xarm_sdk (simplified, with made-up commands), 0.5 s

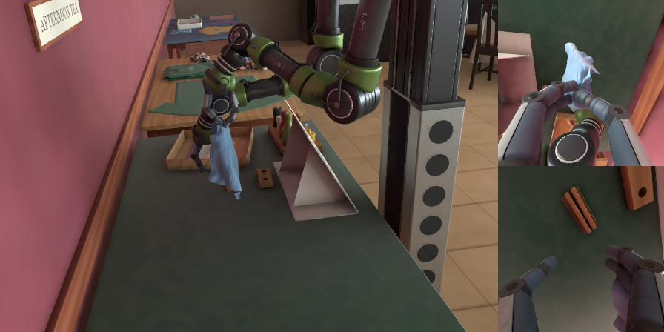R 458 -216 102, -13 5 -99, -91 38 14, 70, tips 0 -44 145, 12 43 147, -12 43 147. L 428 -88 301, 9 0 -100, 100 -1 9, 0, tips 0 0 143, 12 -13 146, -12 -19 145. Base. Camera 455 1166 743, -7 -90 -42, -99 11 -7
right.set_servo_cartesian([457.8, -215.6, 101.6, 172.1, -0.2, -112.5])
right.set_gripper_position(473)
right.move_thumb(0.0, -44.3, 145.3)
right.move_index(11.5, 42.8, 147.0)
right.move_middle(-11.5, 43.1, 146.9)
left.set_servo_cartesian([427.8, -88.3, 301.1, 175.1, -0.3, 89.6])
left.set_gripper_position(0)
left.move_thumb(0.0, -0.2, 143.4)
left.move_index(11.5, -13.5, 146.0)
left.move_middle(-11.5, -18.5, 144.7)
base.move(0.0, 0.0, 0.0)

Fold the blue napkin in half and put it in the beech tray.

right.set_servo_cartesian([457.6, -215.7, 101.7, 172.0, -0.1, -112.5])
right.move_thumb(0.0, -44.4, 145.2)
right.move_index(11.5, 42.9, 146.9)
right.move_middle(-11.5, 43.2, 146.9)
left.set_servo_cartesian([424.6, -62.1, 259.6, 175.9, -0.1, 89.5])
left.move_thumb(0.0, -14.3, 134.9)
left.move_index(11.5, 0.5, 140.8)
left.move_middle(-11.5, -10.3, 142.1)
base.move(0.0, -0.2, 0.0)
